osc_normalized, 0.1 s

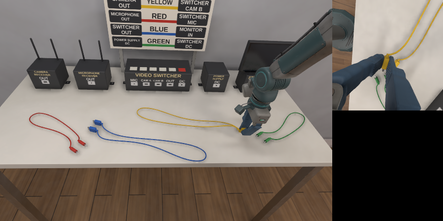R 508 261 64, 6 2 -100, 94 32 6, 11. Base. Camera -98 423 637, 71 19 -68, 30 -95 5

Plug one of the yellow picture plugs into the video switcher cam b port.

[0.013, 0.005, 0.039, -0.003, -0.002, 0.089, 0.87, 0.000, 0.000, 0.000]
